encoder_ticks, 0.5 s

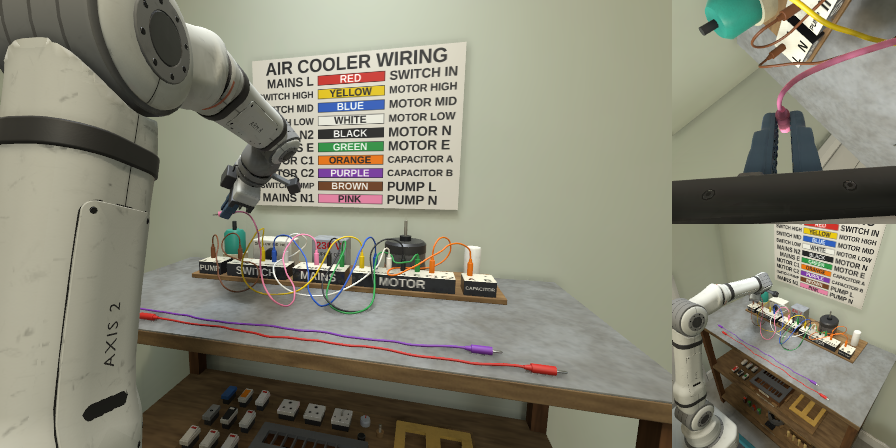R joints -4 8 92 50 59 41, 603 189 178, 37 69 -63, -67 -27 -69, 10. Torso joints 200. Camera -55 -208 248, 97 22 -14, 22 -97 0
1998,2136,3092,2619,2719,2515,10,200

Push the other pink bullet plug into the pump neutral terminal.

1922,2156,3038,2431,2603,2496,0,200
